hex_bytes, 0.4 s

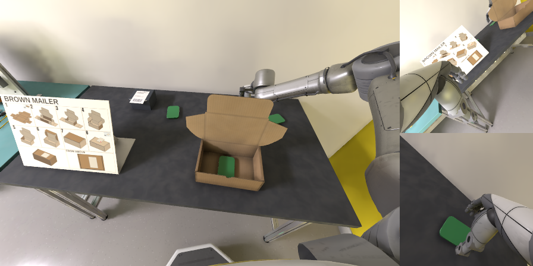R 243 541 698, 0 100 0, -6 0 100, 87, tips 10 0 134, 25 103 135, 6 103 135, -11 104 131. L -643 452 56, 7 98 16, -37 17 -91, 87, tips 10 0 134, 25 -103 135, 6 -103 136, -11 -104 132. Base. Camera 1454, 0 74 67, 100 0 0

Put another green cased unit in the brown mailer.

81580E9BE7FA7FC82C2A08008008008008008008008008008008008008007FB801800800800298800800800800800800800800800800800800800800800
